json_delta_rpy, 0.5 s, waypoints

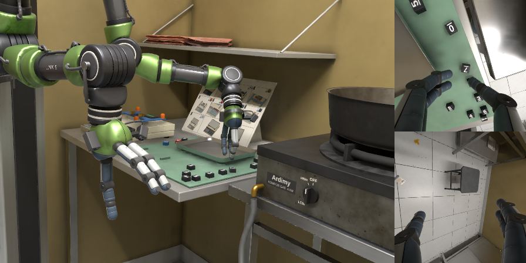R 337 -398 147, 48 -34 -81, 66 -47 58, 126, tips 0 -75 146, 12 74 147, -12 74 147. L 498 244 70, -1 1 -100, 27 -96 -1, 29, tips 0 24 146, 12 -23 147, -12 -23 146. Base. Camera 498 -1076 423, -8 97 -21, 99 9 5

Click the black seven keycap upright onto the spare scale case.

{"right": {"position": {"x": -0.9, "y": 0.0, "z": 0.3}, "rotation": {"roll": 0.0, "pitch": -0.1, "yaw": 0.0}, "thumb": {"thumb_x": 0.0, "thumb_y": 0.1, "thumb_z": 0.0}, "index": {"index_x": 0.0, "index_y": -0.1, "index_z": 0.1}, "middle": {"middle_x": 0.0, "middle_y": -0.1, "middle_z": 0.0}}, "left": {"position": {"x": 11.5, "y": -8.2, "z": -43.4}, "rotation": {"roll": -0.7, "pitch": -0.4, "yaw": -3.1}, "grip": 0.24, "thumb": {"thumb_x": 0.0, "thumb_y": 0.2, "thumb_z": -0.2}, "index": {"index_x": 0.0, "index_y": 0.2, "index_z": -0.4}, "middle": {"middle_x": 0.0, "middle_y": 0.2, "middle_z": -0.1}}, "base": {"forward": 0.0, "left": -0.1, "turn_left": 0.0}}
